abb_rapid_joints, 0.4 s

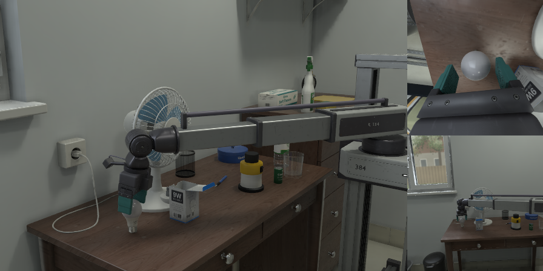R joints 32 237 226 -6 -83 40, 792 -485 854, 5 -15 -99, -95 -31 0, 76. Torso joints 565. Camera 1605 379 1331, -78 -58 -23, -60 80 0
MoveAbsJ [32.0,237.4,226.3,-5.9,-83.0,40.1], vmax, fine, tool0;
g_MoveTo 76.0;
Set_torso [564.7];

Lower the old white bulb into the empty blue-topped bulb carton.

g_MoveTo 52.0;
